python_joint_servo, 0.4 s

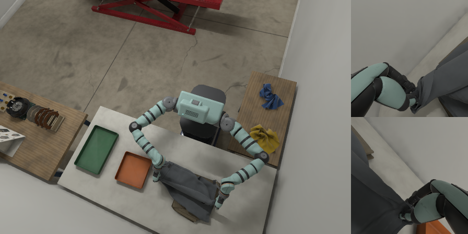R joints 106 57 -77 99 -149 84 -130, 661 -114 83, 12 0 -99, 99 0 12, 0, tips 13 32 105, 18 43 105, 3 41 105. L joints 82 84 -52 102 79 -67 66, 666 325 130, 26 0 -97, -97 0 -26, 0, tips 15 -29 105, 18 -42 106, 3 -38 105. Torso joints 112. Base. Camera 643 181 1580, -30 -22 -93, -37 92 -10
right.servo_j([1.842, 0.994, -1.349, 1.732, -2.601, 1.464, -2.272])
right.gripper.move(0.000)
right.move_thumb(0.013, 0.032, 0.105)
right.move_index(0.018, 0.043, 0.105)
right.move_middle(0.003, 0.041, 0.105)
left.servo_j([1.430, 1.472, -0.904, 1.785, 1.374, -1.161, 1.155])
left.gripper.move(0.000)
left.move_thumb(0.015, -0.029, 0.105)
left.move_index(0.018, -0.042, 0.106)
left.move_middle(0.003, -0.038, 0.105)
torso.move(0.112)
base.move(0.000, 0.000, 0.000)

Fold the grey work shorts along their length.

right.servo_j([1.801, 0.949, -1.350, 1.636, -2.587, 1.398, -2.288])
right.move_thumb(0.018, 0.069, 0.084)
right.move_index(0.016, 0.022, 0.093)
right.move_middle(0.004, 0.030, 0.098)
left.servo_j([1.392, 1.396, -0.919, 1.700, 1.290, -1.097, 1.125])
left.move_thumb(0.018, -0.064, 0.086)
left.move_index(0.015, -0.020, 0.093)
left.move_middle(0.005, -0.026, 0.098)
